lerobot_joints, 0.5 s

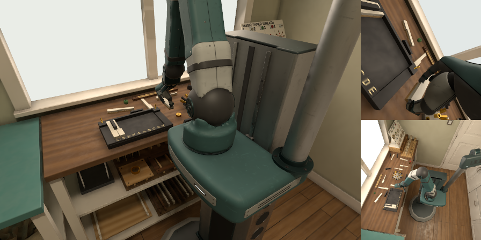R joints 102 19 140 -19 -26, -30 -416 117, -28 -3 -96, 15 -99 -1, 31, tips 15 15 124, 15 77 125, 6 45 63. Torso joints 648. Base. Camera 357 358 574, -43 -73 -54, -86 51 0
{"j1.pos": 102.1, "j2.pos": 18.8, "j3.pos": 140.4, "j4.pos": -18.7, "j5.pos": -26.1, "grip.pos": 33, "thumb_x.pos": 15.0, "thumb_y.pos": 14.6, "thumb_z.pos": 124.3, "index_x.pos": 15.1, "index_y.pos": 77.2, "index_z.pos": 125.4, "middle_x.pos": 6.2, "middle_y.pos": 44.7, "middle_z.pos": 62.9, "t1.pos": 647.6, "forward.pos": 0.0, "left.pos": 0.0, "turn_left.pos": 0.0}

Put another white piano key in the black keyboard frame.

{"j1.pos": 102.1, "j2.pos": 18.8, "j3.pos": 140.4, "j4.pos": -18.7, "j5.pos": -26.1, "grip.pos": 17, "thumb_x.pos": 17.0, "thumb_y.pos": 27.6, "thumb_z.pos": 122.2, "index_x.pos": 16.2, "index_y.pos": 64.5, "index_z.pos": 123.5, "middle_x.pos": 6.2, "middle_y.pos": 44.8, "middle_z.pos": 62.8, "t1.pos": 647.6, "forward.pos": 126.4, "left.pos": 0.3, "turn_left.pos": 0.3}
